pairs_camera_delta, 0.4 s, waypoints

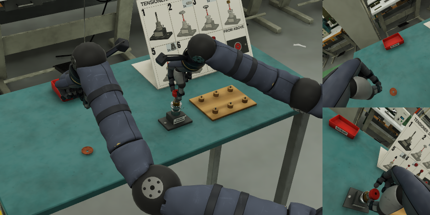R 44 -46 1352, -4 82 58, -36 -55 76, 18, tips 15 24 125, 16 70 126, 6 44 74, -10 41 65, -21 39 59. L -192 -13 1168, 10 73 67, 67 45 -59, 0, tips 14 -42 125, 17 -52 126, 7 -45 65, -10 -43 57, -22 -42 52. Base. Camera 852, 3 -82 -58

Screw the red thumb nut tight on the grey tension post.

R: position x=+1 y=+0 z=+0 rotation rx=+0.6 ry=-18.5 rz=-13.2 grip=+1 thumb thumb_x=+0 thumb_y=+0 thumb_z=+0 index index_x=+0 index_y=+0 index_z=+0 middle middle_x=+0 middle_y=+0 middle_z=+1 ring ring_x=+0 ring_y=-1 ring_z=+1 little little_x=+1 little_y=+0 little_z=+0 | L: position x=+1 y=+0 z=+0 grip=+1 thumb thumb_x=+1 thumb_y=-9 thumb_z=-3 index index_x=+1 index_y=+9 index_z=-3 middle middle_x=+0 middle_y=+0 middle_z=+0 ring ring_x=+0 ring_y=+1 ring_z=+1 little little_x=+1 little_y=+1 little_z=+0 | base forward=+0 left=+0 turn_left=+0.0
